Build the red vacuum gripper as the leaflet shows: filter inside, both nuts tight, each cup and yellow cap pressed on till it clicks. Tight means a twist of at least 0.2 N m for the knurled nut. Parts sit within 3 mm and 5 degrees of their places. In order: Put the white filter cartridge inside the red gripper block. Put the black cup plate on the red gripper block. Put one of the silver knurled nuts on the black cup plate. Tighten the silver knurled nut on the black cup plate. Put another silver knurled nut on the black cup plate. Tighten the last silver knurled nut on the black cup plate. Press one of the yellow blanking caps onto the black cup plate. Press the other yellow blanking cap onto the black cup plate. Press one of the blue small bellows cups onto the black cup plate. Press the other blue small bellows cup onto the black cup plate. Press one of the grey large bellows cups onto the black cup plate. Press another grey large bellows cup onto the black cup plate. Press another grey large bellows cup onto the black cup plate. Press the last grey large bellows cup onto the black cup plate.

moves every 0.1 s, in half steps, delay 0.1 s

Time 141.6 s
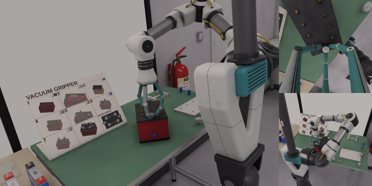C520 R500601460500600500579500439027t500480698i518511699m484510699e570504508

R500500497500368500500m499501500e502542522
R500498497500374500500t500499500i502501500m498501500
R500498497502410501500
R501498498502450501500t500498501i501500500
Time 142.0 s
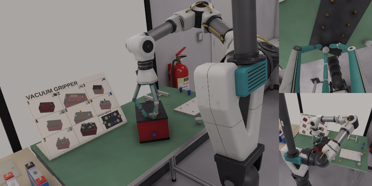C520 R500602459500600499600500500030t500479699i519512699m482511699e570509511

R500498497m499500500
R500498497500494500500
hold
hold
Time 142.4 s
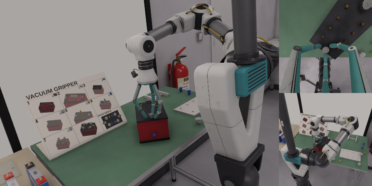C520 R500602459500600500598500522034t500477699i521512699m480512699e570511511

hold
Rt500505500i496498500m503498500
hold
Rt500505500i496498500m503498500
R500498497500502500500t500505500i496498500m503498500
